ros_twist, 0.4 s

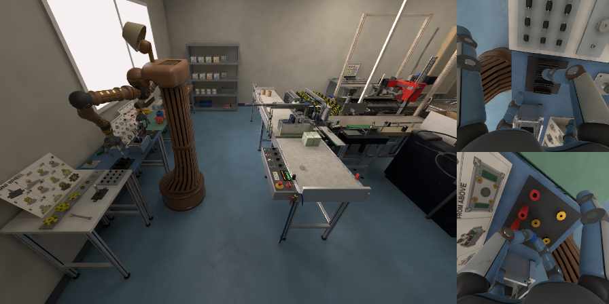R 441 -301 113, 0 1 -100, -98 21 0, 8, tips 0 -13 178, 117 0 177, 1 14 178, -116 0 177. L 387 387 198, 0 0 -100, 61 79 0, 59, tips 0 40 179, 140 0 163, 0 -39 179, -145 0 159. Base. Camera -601 1650 1101, -1 -82 -58, -100 1 0

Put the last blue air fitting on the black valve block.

right_twist: {linear: {x: -0.020, y: 0.254, z: 0.109}, angular: {x: 0.00, y: 0.00, z: -0.60}}
right_gripper: {position: 0.000}
right_thumb: {thumb_x: 0.000, thumb_y: 0.000, thumb_z: 0.000}
right_index: {index_x: 0.000, index_y: 0.000, index_z: 0.000}
right_middle: {middle_x: 0.000, middle_y: 0.000, middle_z: 0.000}
right_ring: {ring_x: 0.000, ring_y: 0.000, ring_z: 0.000}
left_twist: {linear: {x: 0.000, y: 0.001, z: -0.001}, angular: {x: 0.00, y: 0.00, z: 0.00}}
left_gripper: {position: 0.059}
left_thumb: {thumb_x: 0.000, thumb_y: 0.000, thumb_z: 0.000}
left_index: {index_x: 0.000, index_y: 0.000, index_z: 0.000}
left_middle: {middle_x: 0.000, middle_y: 0.000, middle_z: 0.000}
left_ring: {ring_x: 0.000, ring_y: 0.000, ring_z: 0.000}
cmd_vel: {linear: {x: 0.000, y: 0.000}, angular: {z: 0.000}}
